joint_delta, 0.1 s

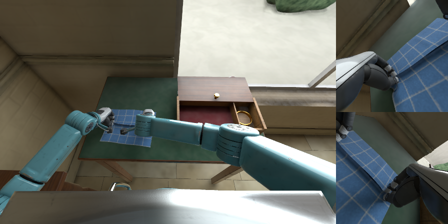R joints 47 -7 -86 65 6 -72 85, 441 91 835, 0 1 -100, 100 -2 0, 0, tips 15 31 124, 21 46 124, 3 44 124. L joints 7 32 -21 99 15 -56 26, 451 279 835, 0 0 -100, -100 2 0, 0, tips 17 -45 122, 20 -59 124, 4 -52 125. Torso joints 414. Base. Head 0 57. Camera 106 0 1458, 55 0 -83, 0 -100 0

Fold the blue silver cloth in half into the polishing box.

R500499499494498503501501t503529489i498483491m502494496 L500499499494501502499501t501478489i500512496m500510495 B500500500
